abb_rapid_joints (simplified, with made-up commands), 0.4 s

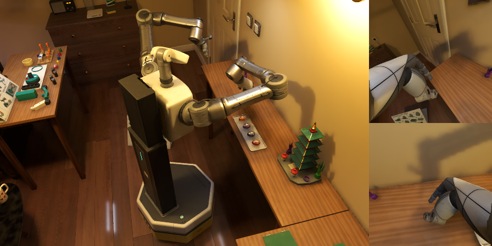R joints 93 44 -82 109 -117 81 -29, 597 -16 878, 23 49 -84, 63 -73 -26, 18, tips 15 27 134, 17 74 135, 7 47 80, -11 43 71. L joints 119 85 -106 118 -105 78 -67, 565 321 1002, 20 -16 -97, -62 -79 0, 18, tips 15 -27 134, 17 -75 135, 7 -47 80, -11 -43 71. Torso joints 582. Base. Camera -511 -1066 1995, 38 63 -68, 81 -58 -8
T_ROB_R: MoveAbsJ [93.0,44.5,-82.1,109.1,-117.0,80.9,-29.1], v10, fine, tool0;
T_ROB_R: g_MoveTo 17.7;
T_ROB_R: Set_thumb [14.6,26.6,134.3];
T_ROB_R: Set_index [16.7,74.2,135.5];
T_ROB_R: Set_middle [6.6,46.7,79.8];
T_ROB_R: Set_ring [-10.6,43.3,71.4];
T_ROB_L: MoveAbsJ [118.5,84.9,-105.6,118.4,-104.8,78.5,-66.5], v10, fine, tool0;
T_ROB_L: g_MoveTo 18.4;
T_ROB_L: Set_thumb [14.6,-26.6,134.2];
T_ROB_L: Set_index [16.5,-75.3,135.2];
T_ROB_L: Set_middle [7.0,-47.0,80.2];
T_ROB_L: Set_ring [-10.5,-43.2,71.0];
Set_torso [581.5];
Set_base [0.0,0.0,0.0];

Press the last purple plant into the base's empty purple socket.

T_ROB_R: MoveAbsJ [95.2,31.0,-84.0,90.0,-121.6,80.1,-36.2], v300, fine, tool0;
T_ROB_R: g_MoveTo 17.6;
T_ROB_R: Set_thumb [14.8,25.9,133.7];
T_ROB_R: Set_index [16.6,74.8,135.2];
T_ROB_R: Set_middle [6.5,46.7,79.8];
T_ROB_R: Set_ring [-10.6,43.3,71.5];
T_ROB_L: MoveAbsJ [118.5,85.0,-105.6,118.4,-104.7,78.4,-66.6], v10, fine, tool0;
T_ROB_L: g_MoveTo 18.1;
T_ROB_L: Set_thumb [14.8,-25.9,133.6];
T_ROB_L: Set_index [16.5,-75.1,135.2];
T_ROB_L: Set_middle [6.2,-47.5,80.6];
T_ROB_L: Set_ring [-10.6,-43.1,71.1];
Set_base [-0.1,-0.2,0.0];
